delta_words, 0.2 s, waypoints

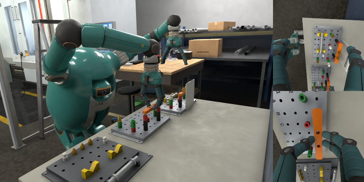R 54 286 780, 0 100 -1, 83 0 -56, 14, tips 0 -16 145, 12 15 146, -12 14 147. L 217 164 1176, 0 100 0, 82 0 -58, 126, tips 0 75 145, 12 -74 147, -12 -74 147. Base. Camera 390, -1 27 96, 100 4 0

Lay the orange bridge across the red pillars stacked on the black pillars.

R down 5 tipaway 0 close 14t500508497i500493498m500492497 L right 0 B500500500
